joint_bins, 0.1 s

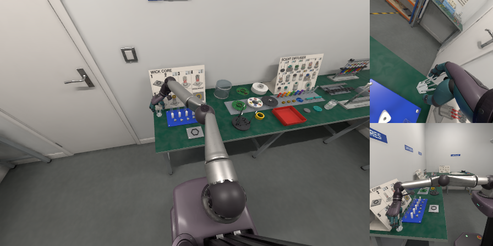R joints 3 89 83 27 -47 77 -76, 703 240 838, 0 0 -100, -10 100 0, 50, tips 15 14 124, 23 79 125, 6 79 125, -10 40 66, -21 39 59. Torso joints 640. Base. Head -9 52. Camera 18 143 1519, 61 -9 -79, -15 -99 0

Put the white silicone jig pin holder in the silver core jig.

128 128 128 128 128 128 128 113 128 133 128 128 123 128 128 123 128 128 128 128 128 128 128 128 128 128 128 128 128
